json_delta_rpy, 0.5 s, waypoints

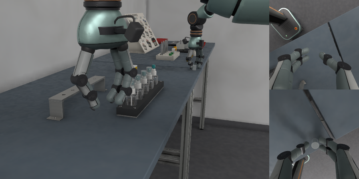R 258 -686 876, 0 0 -100, -61 -79 0, 26, tips 0 -22 146, 12 21 147, -12 21 147. L 421 332 1013, 0 0 -100, 60 80 0, 26, tips 0 22 146, 12 -21 146, -12 -21 147. Base. Camera 283 778 1164, 18 -94 -28, -98 -19 0

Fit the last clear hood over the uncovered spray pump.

{"right": {"position": {"x": 0.1, "y": 0.1, "z": 0.2}, "rotation": {"roll": 0.0, "pitch": -0.2, "yaw": 0.0}, "grip": 0.11, "thumb": {"thumb_x": 0.0, "thumb_y": 6.4, "thumb_z": 0.0}, "index": {"index_x": 0.0, "index_y": -7.1, "index_z": 0.0}, "middle": {"middle_x": 0.0, "middle_y": -7.1, "middle_z": 0.0}}, "left": {"position": {"x": 0.1, "y": 0.8, "z": -0.3}, "rotation": {"roll": -0.3, "pitch": 0.0, "yaw": 0.0}, "grip": 0.21, "thumb": {"thumb_x": 0.0, "thumb_y": 0.5, "thumb_z": -0.1}, "index": {"index_x": 0.0, "index_y": -0.1, "index_z": -0.1}, "middle": {"middle_x": 0.0, "middle_y": -0.6, "middle_z": 0.1}}, "base": {"forward": 0.0, "left": -0.2, "turn_left": 0.0}}
